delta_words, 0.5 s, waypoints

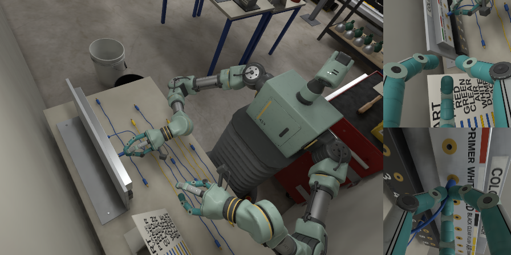R -86 829 396, -85 28 -43, -47 -78 41, 4, tips 0 -9 148, 10 5 147, -9 6 148. L 108 641 199, -67 59 44, 66 22 72, 25, tips 0 21 146, 18 -10 147, -18 -10 146. Base. Camera 1018, 17 83 54, 98 -20 0

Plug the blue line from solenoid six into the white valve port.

R left 12 up 1 near 8 close 4t500507496i490494496m510494494 L right 0 open 1i501499500m500500500 B500500500
